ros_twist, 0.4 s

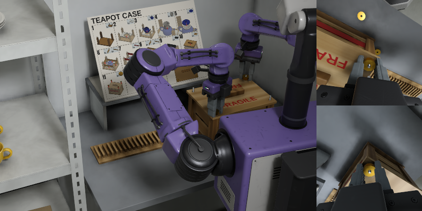R 664 -179 173, 1 -1 -100, -60 -80 0, 24. L 473 22 170, -1 0 -100, -42 91 1, 25. Base. Camera -871 628 1133, 80 -24 -54, -28 -96 1

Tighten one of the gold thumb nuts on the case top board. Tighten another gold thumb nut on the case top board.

right_twist: {linear: {x: 0.002, y: 0.000, z: 0.000}, angular: {x: 0.01, y: -0.01, z: -1.88}}
right_gripper: {position: 0.000}
left_twist: {linear: {x: -0.001, y: 0.002, z: 0.000}, angular: {x: 0.01, y: -0.01, z: -1.94}}
left_gripper: {position: 0.000}
cmd_vel: {linear: {x: 0.000, y: 0.000}, angular: {z: 0.000}}
